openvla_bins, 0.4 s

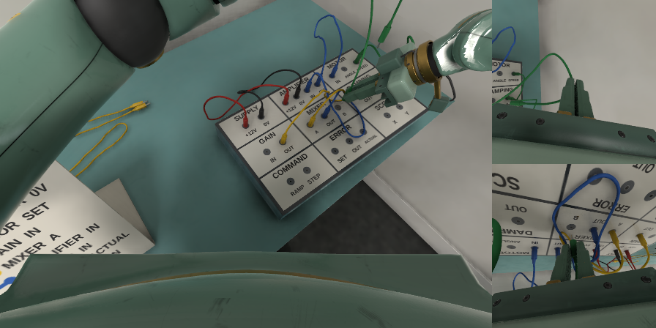R 241 -160 493, -52 10 85, -43 82 -37, 11. L 241 -343 306, 44 -55 71, 54 -47 -70, 2. Base. Head 0 66. Camera 500, 0 -40 -91

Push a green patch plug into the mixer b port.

128 128 128 128 128 128 0 128 128 128 128 128 128 1 128 128 128 128 128
